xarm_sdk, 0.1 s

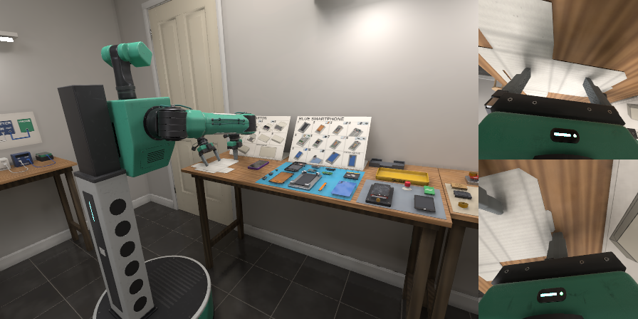R 709 -43 13, 0 0 -100, 100 1 0, 0. L 565 34 17, 0 -51 -86, 100 0 0, 110. Base. Camera -501 -982 449, 77 58 -28, 58 -81 -7
right.set_servo_cartesian([709.0, -42.8, 12.6, 180.0, 0.0, 90.3])
right.set_gripper_position(0)
left.set_servo_cartesian([564.8, 34.4, 16.8, 180.0, 30.7, 90.1])
left.set_gripper_position(848)
base.move(0.0, 0.0, 0.0)

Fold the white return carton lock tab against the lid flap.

right.set_servo_cartesian([704.1, -42.2, 10.2, 179.9, -0.1, 90.3])
left.set_servo_cartesian([565.1, 33.9, 5.1, 180.1, 30.3, 90.8])
left.set_gripper_position(850)
